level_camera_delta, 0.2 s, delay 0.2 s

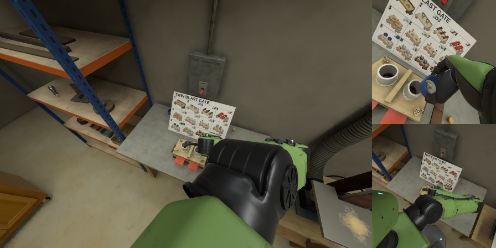R 107 649 349, 0 100 0, 38 0 93, 49, tips 15 13 124, 24 77 126, 6 77 125, -10 42 56. Base. Head -49 52. Camera 808, 0 78 62, 100 0 0

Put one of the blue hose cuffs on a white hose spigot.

R501499499500500500485t501515498i499492499m500493499r500500500 B500500550
